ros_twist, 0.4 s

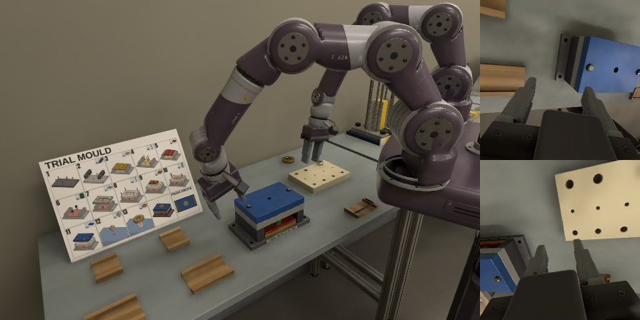R 423 -118 128, 7 20 -98, -34 -92 -21, 42. L 459 309 162, 5 -35 -94, -37 -88 31, 72. Base. Camera -5 849 644, 55 -71 -44, -80 -59 -5

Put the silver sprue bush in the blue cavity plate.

right_twist: {linear: {x: 0.041, y: -0.186, z: -0.047}, angular: {x: -0.19, y: 0.08, z: 0.01}}
right_gripper: {position: 0.042}
left_twist: {linear: {x: 0.000, y: -0.001, z: 0.000}, angular: {x: 0.00, y: 0.00, z: 0.00}}
left_gripper: {position: 0.072}
cmd_vel: {linear: {x: 0.000, y: 0.000}, angular: {z: 0.000}}
